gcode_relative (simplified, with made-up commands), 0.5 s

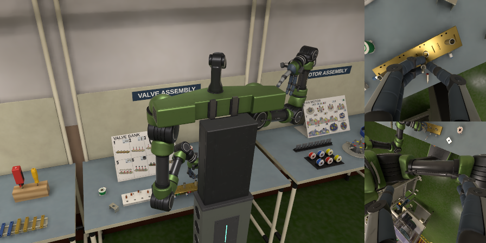R 164 -449 1515, -19 50 -85, 36 -77 -53, 126, tips 0 -75 146, 12 74 147, -12 74 147. L 313 -22 933, 18 -11 -98, -53 -85 0, 1, tips 0 10 145, 12 -8 146, -12 -8 146. Base. Camera -1059 483 2111, 84 -26 -48, -30 -95 0

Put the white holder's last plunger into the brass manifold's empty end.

T1 G91 G1 X-0.4 Y-0.2 Z0.0
T2 G91 G1 X-2.5 Y-50.3 Z-13.0 A0.1 B-0.9 C-6.2 S0.0
